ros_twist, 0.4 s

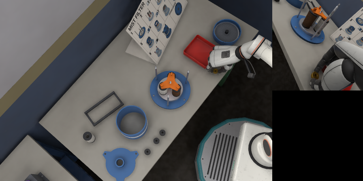R 375 -329 882, 2 -2 -100, 98 18 2, 8, tips 22 46 176, 23 86 178, 9 63 89, -15 60 79, -31 59 72. Camera 474 298 2308, 18 -27 -95, -95 -29 -9

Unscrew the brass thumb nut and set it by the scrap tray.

twist: {linear: {x: 0.000, y: 0.000, z: 0.000}, angular: {x: 0.00, y: 0.00, z: 0.00}}
gripper: {position: 0.007}
thumb: {thumb_x: -0.002, thumb_y: -0.038, thumb_z: 0.010}
index: {index_x: -0.005, index_y: 0.038, index_z: 0.011}
middle: {middle_x: 0.000, middle_y: 0.000, middle_z: 0.000}
ring: {ring_x: 0.000, ring_y: 0.000, ring_z: 0.000}
little: {little_x: 0.000, little_y: 0.000, little_z: 0.000}
